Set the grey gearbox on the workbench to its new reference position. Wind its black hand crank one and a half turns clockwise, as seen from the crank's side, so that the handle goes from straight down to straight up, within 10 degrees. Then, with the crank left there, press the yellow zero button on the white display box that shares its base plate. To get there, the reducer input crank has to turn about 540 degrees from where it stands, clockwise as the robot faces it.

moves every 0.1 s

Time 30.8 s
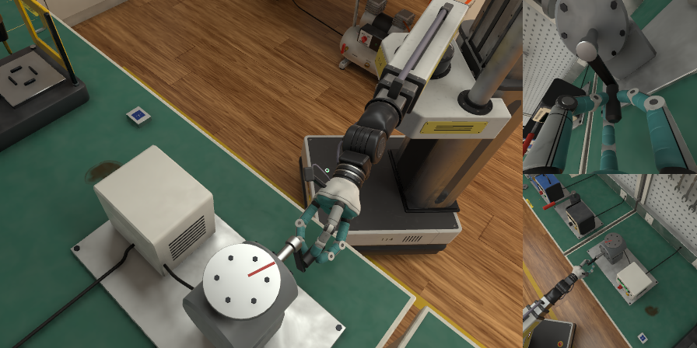C554 R535677325458524412501597526014t500490643i515512646m485506646e575662401

R516485486476498462500t499510494i478480484m530493480
R514482488476498463500t499509495i478480485
R512479490476498463500i479481486m530494481
R509477493475498462500t499508496i479480485m531494480
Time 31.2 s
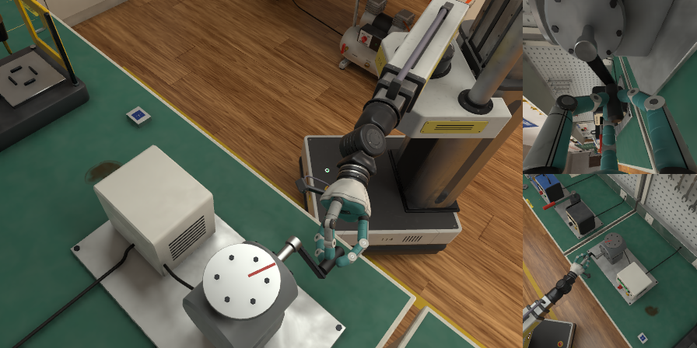C554 R541669320469511405554584493014t500490642i516512646m485506646e573661400

R506474495474498461500
R502472499473499459500t499507496m529495481
R498471502472499458500t499507497i478481485
R493471506472498458500t499506497
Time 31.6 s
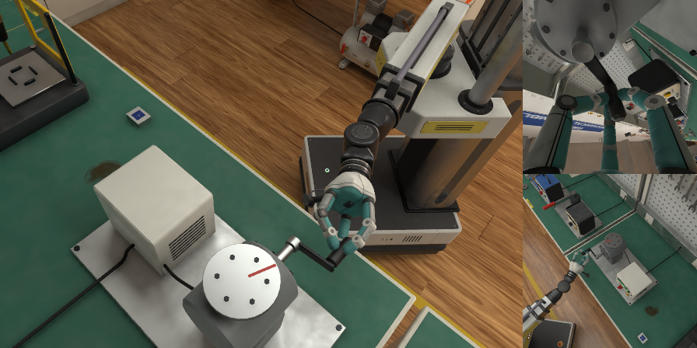C554 R541657320471492405591529470014t500490642i518511647m487507645e573661400

R489473510472498458500t499507497i476482484m529494481
R485476514473499458500t499507497i474482483
R482481517474498458500
R481486518476498460500
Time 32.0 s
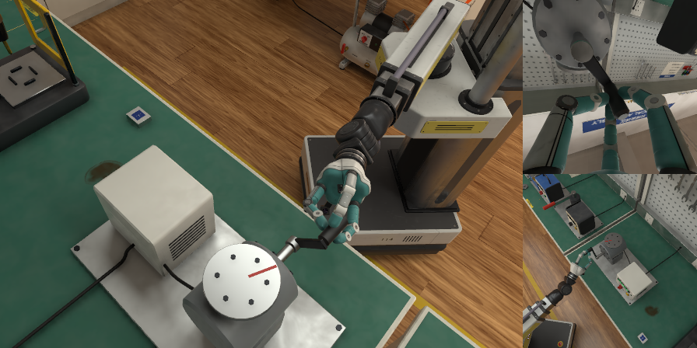C554 R534647325463477410588459475014t500491642i520511648m490508644e572661401

R482491517479498465500t499505498i473483483m524495484
R485496515485499473500t499504498i473484483m522496485
R489499511490499483500t500503498i474485484m521497487
R495500506495499491500t500503499m520498488
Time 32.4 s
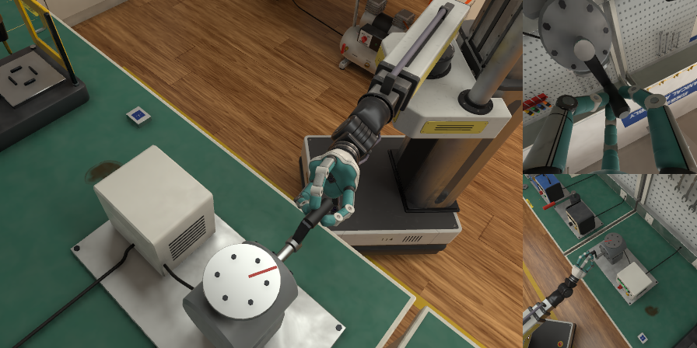C554 R529645330456473414568427488014t500490642i521511648m491507643e570662404

Rm520498489
Ri472484483m521497488
R500501501
Ri473485483m520498489
Rt500502499i474485484m519498490
R499501502t500501499m518499490
